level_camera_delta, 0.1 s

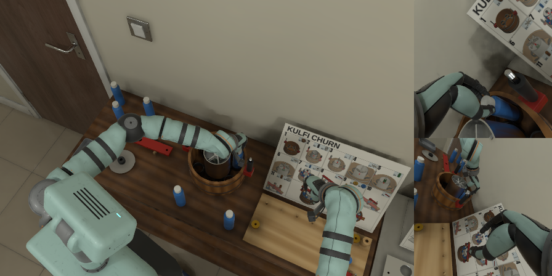R 272 1062 415, 0 100 0, -27 0 96, 20, tips 13 16 105, 13 62 105, 6 37 62. L 75 1197 645, 0 100 1, -56 1 -83, 17, tips 13 -23 105, 18 -52 105, 3 -53 105. Base. Camera 1352, -3 86 50, 100 4 0

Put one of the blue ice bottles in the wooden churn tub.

R500500500500500500501t500500500i500500500m499500500 L501501501500500500487t500501500i500499500m500499500 B500500500
